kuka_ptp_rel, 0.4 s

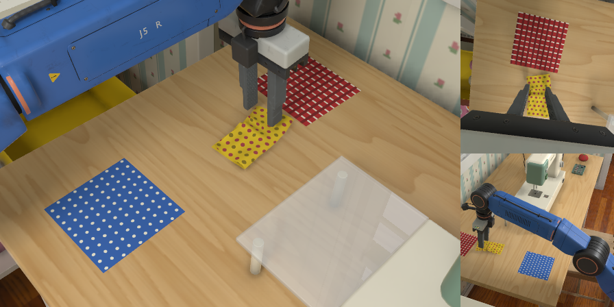R joints 97 46 36 1 92 -8, 155 -1015 37, 0 -10 -100, -100 -2 1, 42. Camera -257 -545 615, 48 -47 -74, -68 -73 2

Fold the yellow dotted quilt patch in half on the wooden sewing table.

PTP_REL {A1 -0.13, A2 -0.88, A3 -7.10, A4 0.22, A5 6.65, A6 0.27}
